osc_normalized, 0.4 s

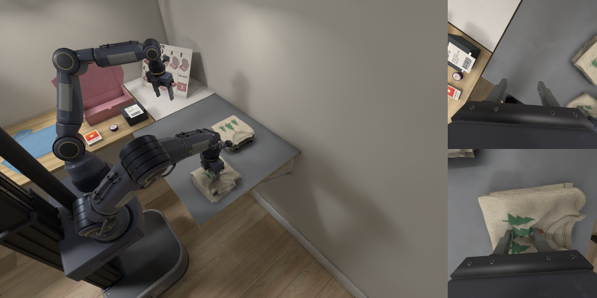R 497 -216 822, 0 5 -100, 0 -100 -5, 46. L 518 178 1032, 0 9 -100, 50 -86 -8, 66. Base. Camera 225 -729 1582, 38 57 -73, 79 -61 -7

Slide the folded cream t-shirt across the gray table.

[0.072, -0.232, 0.000, 0.000, 0.000, 0.000, 0.16, 0.000, 0.000, 0.000, 0.000, 0.000, 0.000, -0.20, 0.000, 0.000, 0.000]
